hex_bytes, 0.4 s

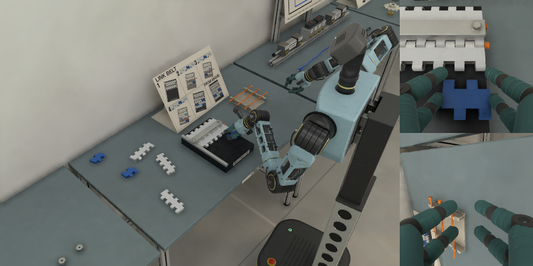R 480 1219 1713, -47 77 44, 56 64 -52, 20, tips 19 -18 131, 19 18 131, -19 18 131, -19 -18 131. L 153 1255 1401, -47 77 44, 69 0 72, 43, tips 19 29 131, 19 -30 131, -19 -36 132, -19 36 132. Base. Camera 1327, 0 67 74, 100 0 0

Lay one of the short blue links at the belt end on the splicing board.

800800800800800800D228008008008008008008008008008008008008497E78738157FB7EC9C8800800800800800800800800800800800800800800800
